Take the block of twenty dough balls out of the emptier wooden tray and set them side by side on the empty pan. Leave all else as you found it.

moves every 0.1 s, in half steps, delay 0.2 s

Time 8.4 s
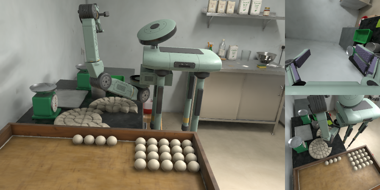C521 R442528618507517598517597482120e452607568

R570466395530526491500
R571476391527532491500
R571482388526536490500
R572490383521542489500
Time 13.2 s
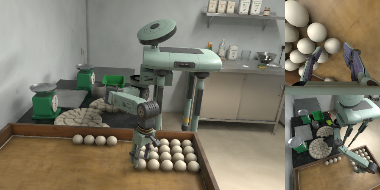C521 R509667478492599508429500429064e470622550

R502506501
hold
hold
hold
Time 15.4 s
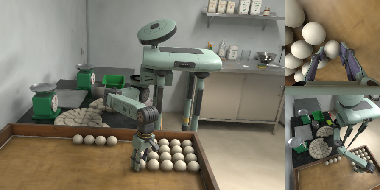C521 R509670478492599507430500429044e469623550

R490406515
R478396531500502500500
R456408559500508500500
R435432586499516502500
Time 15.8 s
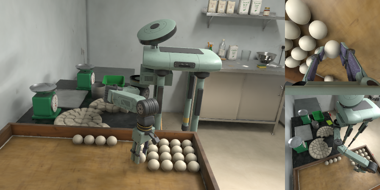C521 R508656480493599507430500429044e469615553

R421464603499530502500
R420482608499542502500
R419492609499550502500
R421494606496554502500
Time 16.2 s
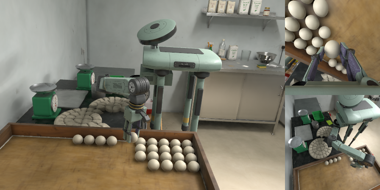C521 R495644498493600506419498441044e449608569

R421498606497558500500
R419498606496560499500
R420500605496558499500e436498623
R420500605496558499500
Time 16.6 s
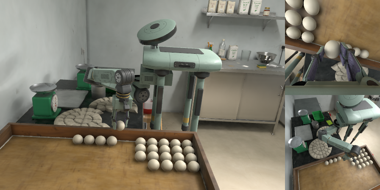C521 R479643521494600505403496476044e432605593

R421502606497558498500
R425502601497558498500
R423502600498558499500
R421500600498558499500
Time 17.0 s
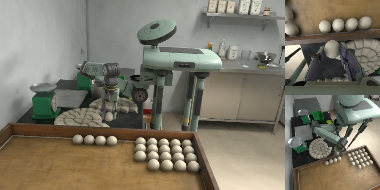C521 R463643542497600502401496517044e423605621

R421500600498558496500e498518631
R419500599498558496500e506524627
R416502597498558499500e517522620
R413502594498556499500
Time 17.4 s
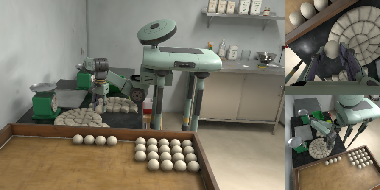C521 R447643564499600501417499556044e422609649

R412500596498558499500
R412500596501558498500
R413502597501558498500e555490595
R412504599500558497500e563484588
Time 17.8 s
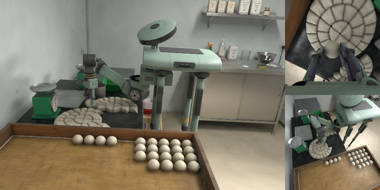C521 R429643583500600499446501584044e429612671

R412502599498558496500
R412502596498558496500
R410502595498558496500
R409502596499558494500
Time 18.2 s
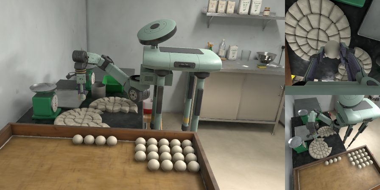C521 R412643604503600497484503599044e441611687

R411502593499556494500
R408500591501556496500
R402498586501556496500
R395498578502556494500
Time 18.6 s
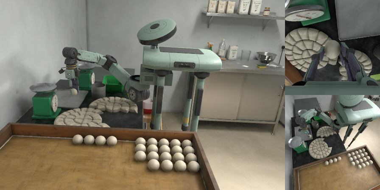C521 R393644624506600494526504597044e445612692

R385502562504550495500
R377506546504544498500
R380520520503532500500
R388536500502520501500
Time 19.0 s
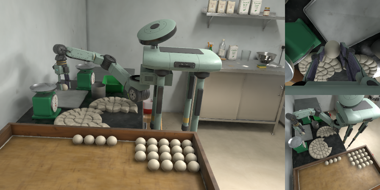C521 R371644639509599492560501580044e439611685

R413550487503508502500
R440554486
R466548488
R485538493
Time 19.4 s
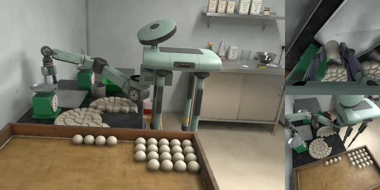C521 R351651641509599492570499572044e427616671

R495522496
hold
R500498497
hold
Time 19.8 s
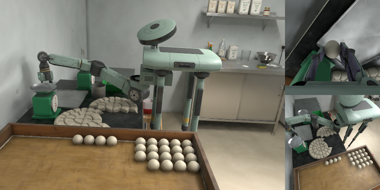C521 R348658640508599493570500572044e426619671

hold
hold
R501526486494502495500
R501552473490502490500
